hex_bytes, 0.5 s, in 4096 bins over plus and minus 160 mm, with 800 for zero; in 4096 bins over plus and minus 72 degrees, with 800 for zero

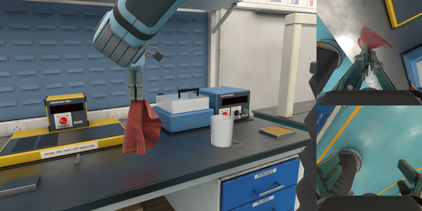R 833 58 411, 0 100 0, 93 0 -37, 120. L -76 103 654, -6 99 13, 3 -13 99, 2. Camera 339, -1 21 98, 100 4 0

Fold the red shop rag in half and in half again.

800800800800800800000800800800800800800FFF
